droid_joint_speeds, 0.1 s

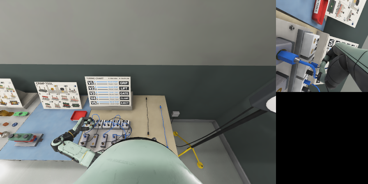R joints -71 25 61 -70 -95 22, 451 378 109, 37 -83 -41, 91 41 0, 0, tips 23 47 129, 25 62 131, 8 54 76, -13 52 67. Torso joints 705. Base. Head 0 49. Camera 108 0 903, 66 0 -75, 0 -100 0

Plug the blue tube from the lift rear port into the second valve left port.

[0.00, 0.03, -0.14, 0.01, 0.04, 0.10, 1.00, 0.000, 0.000, 0.000, 0.000, 0.000, 0.000, 0.000, 0.000, 0.000, 0.000, 0.000, 0.000, 0.000, 0.000, 0.000, 0.00, 0.00, 0.00]
